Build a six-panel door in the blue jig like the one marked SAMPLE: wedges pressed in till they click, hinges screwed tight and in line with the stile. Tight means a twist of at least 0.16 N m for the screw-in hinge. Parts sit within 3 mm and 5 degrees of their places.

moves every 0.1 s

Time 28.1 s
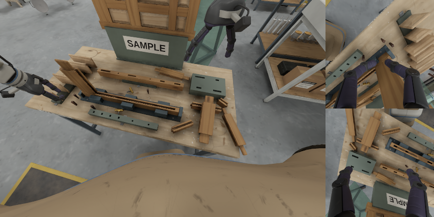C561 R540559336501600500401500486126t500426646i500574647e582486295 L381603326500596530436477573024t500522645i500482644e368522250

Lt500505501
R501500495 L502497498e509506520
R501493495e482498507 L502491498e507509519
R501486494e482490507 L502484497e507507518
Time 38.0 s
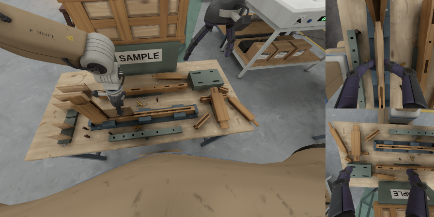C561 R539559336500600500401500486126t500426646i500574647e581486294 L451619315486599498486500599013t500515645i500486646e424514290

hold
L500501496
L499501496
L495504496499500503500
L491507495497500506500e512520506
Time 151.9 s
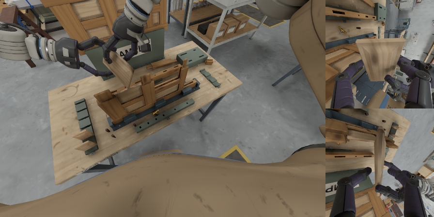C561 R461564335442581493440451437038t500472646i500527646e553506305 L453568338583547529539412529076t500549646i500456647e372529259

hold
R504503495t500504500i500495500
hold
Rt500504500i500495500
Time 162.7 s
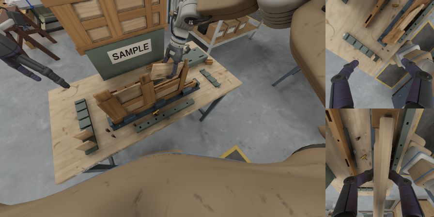C561 R507599353476596483551498414004t500488643i500509644e555512308 L416561308511599504595491470103t500560646i500440647e386487250

R507488493
R506483492
R504485490
R504486490
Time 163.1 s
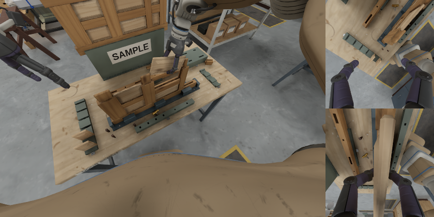C561 R507591354476596484551499414004t500488643i500509644e555508307 L416561308511599504595491470103t500560646i500440647e386487250

R504487490
R504487490e484516502
R504487490e484516502
R504487490e484515502
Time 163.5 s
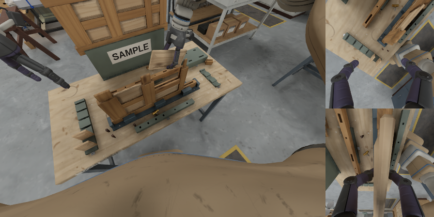C561 R507584354476596484551498414004t500488643i500509644e555505305 L416561308511599504595491470103t500560646i500440647e386487250

R505488490e484515502
R505494490
hold
hold
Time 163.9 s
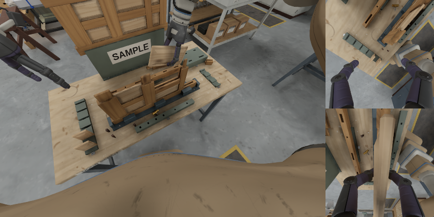C561 R507580354476596484551498414004t500488643i500509644e554503304 L416561308511599504595491470103t500560646i500440647e386487250

hold
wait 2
R504504491
hold
hold
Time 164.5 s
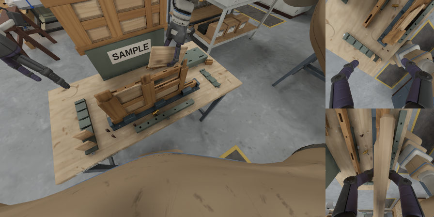C561 R507581353477596483551498414004t500488643i500509644e554503304 L416561308511599504595491470103t500560646i500440647e386487250

hold
R508504490500501503500
R510503486502500505500
R513501484503500506500
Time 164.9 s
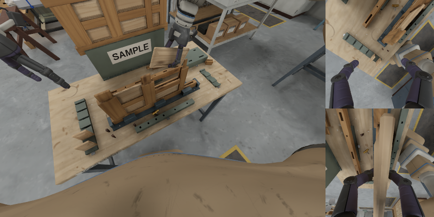C561 R508581351472595486552502414004t500488643i500509644e560501305 L416561308511599504595491470103t500560646i500440647e386487250

R511500484502500505500
R507501488501500503500
hold
R502501496
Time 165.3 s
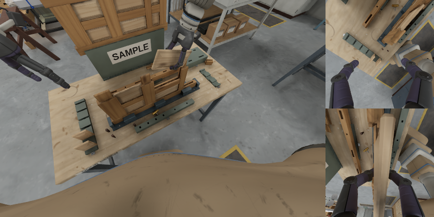C561 R510580349469594488552506415004t500488643i500509644e568498305 L416561308511599504595491470103t500560646i500440647e385487250

hold
R503500495
R503491493500501497500
R503482490501501494500
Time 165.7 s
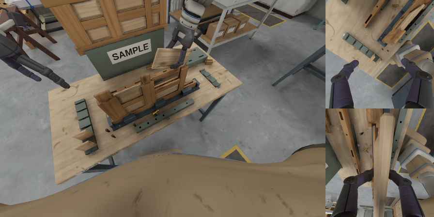C561 R510578348471595488552505415004t500488643i500509644e568497304 L416561308511599504595491470103t500560646i500440647e385487250

R504477481501501493500
R507478470500500494500
R510481461
R511486459500500499500e511495497
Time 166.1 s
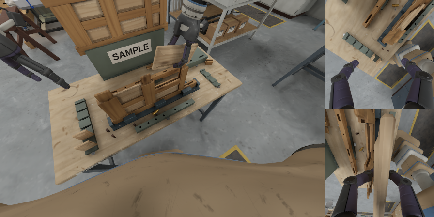C561 R513569337478597490552503415004t500488643i500509644e570488298 L416561308511599504595491470103t500560646i500440647e386487250

R508493471
hold
R501502495
hold
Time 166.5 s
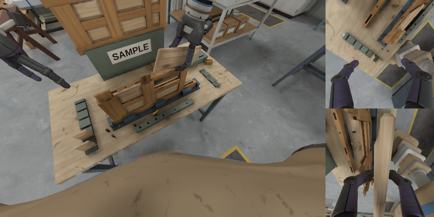C561 R514567332478597490552503415004t500488643i500509644e575486296 L416561308511599504595491470103t500560646i500440647e386487250

hold
hold
B505502500
B514504500
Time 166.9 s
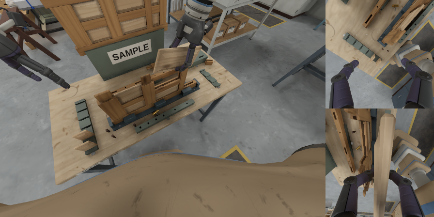C561 R514567333478597490552503415004t500488643i500509644e575486297 L416561309511599504595491470103t500560646i500440647e385487250

B523507499
R500502501 B529509499
B534510499
B535510500
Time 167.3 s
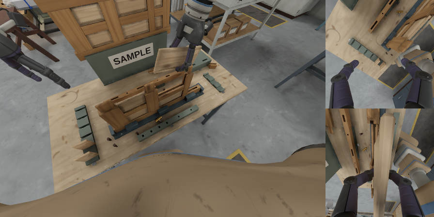C561 R514567332478597490552503415004t500488643i500509644e576486294 L416561308511599504595491470103t500560646i500440647e386487248

B532510500
B525508500
B516505499
hold
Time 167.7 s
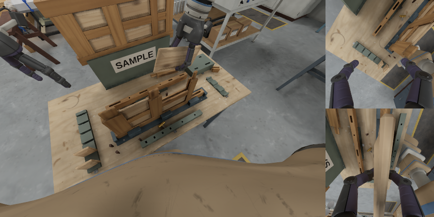C561 R514567334478597490552503415004t500488643i500509644e574487299 L416561310511599504595491470103t500560646i500440647e386487253

L502500501
hold
R501500501
R500500500
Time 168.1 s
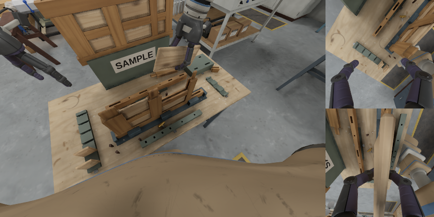C561 R513568335478597489552502415004t500488643i500509644e572487301 L416562311511599503595491470103t500560646i500440647e386487256

L501499499
R501499498501500500500
L502499498500500501500
R502499498
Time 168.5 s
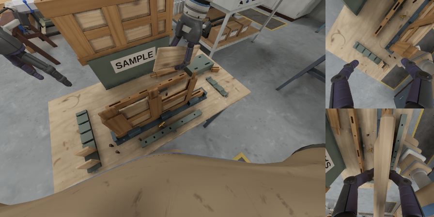C561 R513568336478597490552503415004t500488643i500509644e572487301 L416562312510599503595491470103t500560646i500440647e387487256

hold
hold
R507503491501500495500i500470482
R514509482503501488500
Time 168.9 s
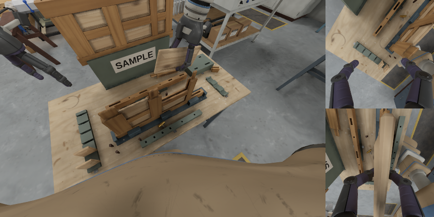C561 R515569334483598491552502415004t500488643i500509644e572487300 L416562311510599503595491470103t500560646i500440647e387487256

R514514481503501486500
R508518488502500488500
R504519494501500491500
R502517496501500494500
